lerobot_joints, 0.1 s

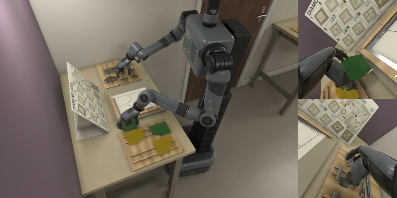R joints -4 45 -25 119 16 -60 37, 504 -255 54, 1 0 -100, 100 8 1, 41, tips 17 7 123, 27 85 125, 6 44 75, -13 40 67. L joints 1 23 -31 111 -11 -75 39, 517 193 46, 1 17 -99, -100 -7 -2, 83, tips 17 2 124, 28 -97 124, 6 -98 125, -14 -43 56. Torso joints 798. Base. Camera 539 942 1061, -12 -67 -73, -98 18 0
{"right_j1.pos": -3.8, "right_j2.pos": 44.8, "right_j3.pos": -24.9, "right_j4.pos": 118.7, "right_j5.pos": 16.3, "right_j6.pos": -60.1, "right_j7.pos": 36.7, "right_grip.pos": 43, "right_thumb_x.pos": 17.1, "right_thumb_y.pos": 6.7, "right_thumb_z.pos": 123.5, "right_index_x.pos": 27.1, "right_index_y.pos": 85.4, "right_index_z.pos": 124.6, "right_middle_x.pos": 5.6, "right_middle_y.pos": 43.6, "right_middle_z.pos": 74.9, "right_ring_x.pos": -13.1, "right_ring_y.pos": 40.5, "right_ring_z.pos": 66.7, "left_j1.pos": 1.3, "left_j2.pos": 22.5, "left_j3.pos": -31.2, "left_j4.pos": 110.6, "left_j5.pos": -11.3, "left_j6.pos": -75.1, "left_j7.pos": 38.9, "left_grip.pos": 86, "left_thumb_x.pos": 16.7, "left_thumb_y.pos": 1.7, "left_thumb_z.pos": 123.8, "left_index_x.pos": 28.2, "left_index_y.pos": -97.3, "left_index_z.pos": 124.4, "left_middle_x.pos": 5.6, "left_middle_y.pos": -98.1, "left_middle_z.pos": 124.5, "left_ring_x.pos": -13.6, "left_ring_y.pos": -43.0, "left_ring_z.pos": 56.0, "t1.pos": 798.2, "forward.pos": 0.0, "left.pos": 0.0, "turn_left.pos": 0.0}

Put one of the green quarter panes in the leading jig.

{"right_j1.pos": -3.8, "right_j2.pos": 44.8, "right_j3.pos": -24.9, "right_j4.pos": 118.7, "right_j5.pos": 16.3, "right_j6.pos": -60.1, "right_j7.pos": 36.7, "right_grip.pos": 43, "right_thumb_x.pos": 17.2, "right_thumb_y.pos": 6.4, "right_thumb_z.pos": 123.5, "right_index_x.pos": 27.4, "right_index_y.pos": 85.2, "right_index_z.pos": 124.6, "right_middle_x.pos": 5.6, "right_middle_y.pos": 43.5, "right_middle_z.pos": 74.7, "right_ring_x.pos": -13.1, "right_ring_y.pos": 40.4, "right_ring_z.pos": 66.8, "left_j1.pos": 1.4, "left_j2.pos": 23.1, "left_j3.pos": -31.4, "left_j4.pos": 111.5, "left_j5.pos": -10.1, "left_j6.pos": -74.8, "left_j7.pos": 37.2, "left_grip.pos": 71, "left_thumb_x.pos": 18.2, "left_thumb_y.pos": -17.3, "left_thumb_z.pos": 124.7, "left_index_x.pos": 27.4, "left_index_y.pos": -87.2, "left_index_z.pos": 126.1, "left_middle_x.pos": 5.6, "left_middle_y.pos": -90.1, "left_middle_z.pos": 124.7, "left_ring_x.pos": -13.4, "left_ring_y.pos": -43.2, "left_ring_z.pos": 56.0, "t1.pos": 798.3, "forward.pos": 0.0, "left.pos": 0.0, "turn_left.pos": 0.0}
